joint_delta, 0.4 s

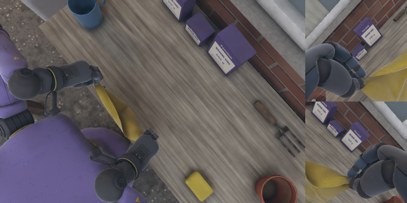R joints 151 28 -77 106 101 -101 76, 436 -85 313, 4 0 -100, 100 8 5, 0, tips 18 36 103, 26 47 105, 7 47 105. L joints 153 44 -78 115 101 -95 66, 432 154 314, 14 -2 -99, -98 16 -14, 0, tips 17 -33 105, 26 -45 106, 7 -45 106. Torso joints 177. Camera 472 -88 1041, 8 11 -99, 77 -64 -1

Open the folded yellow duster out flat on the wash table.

R535481501483522459545500t500502499i500497499m500500500 L540482491484519468536500t500494498i500505498m500502499 T501
